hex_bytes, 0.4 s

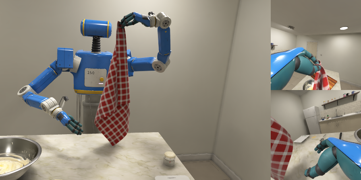R -263 523 1175, 79 57 21, 25 0 -97, 70, tips 15 4 125, 21 89 125, 4 90 125. L -67 -45 1282, -83 52 19, 45 44 78, 0, tips 18 -47 123, 21 -61 124, 3 -48 126. Base. Camera 672, 2 23 97, 100 -8 0

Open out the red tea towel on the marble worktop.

8008008008008008004508008008008008008008008008008247EE7EE83C822A41FFF800800800800800800800800800800800800
